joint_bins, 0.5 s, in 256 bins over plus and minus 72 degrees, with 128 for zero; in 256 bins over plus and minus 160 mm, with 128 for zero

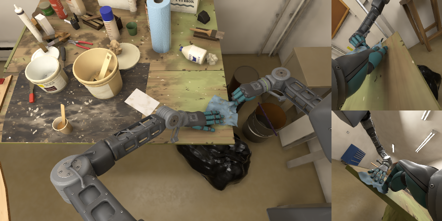R joints 43 33 -50 65 135 -82 -97, 518 -100 827, -17 69 -70, -17 68 71, 0, tips 8 58 116, 20 33 116, 6 47 63, -10 43 56. L joints 63 47 -91 103 95 -33 -47, 466 57 759, 12 -16 -98, -5 98 -16, 37, tips 56 -104 74, 26 -150 87, 4 -161 91, -18 -149 92. Torso joints 359. Base. Camera 145 215 1587, 46 -3 -89, -13 -99 -4

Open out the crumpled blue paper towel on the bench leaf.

128 128 128 128 128 128 128 0 128 128 128 128 128 128 128 128 128 128 128 128 128 128 128 128 128 128 128 53 127 128 128 129 134 134 128 132 131 129 130 130 128 128 128 128
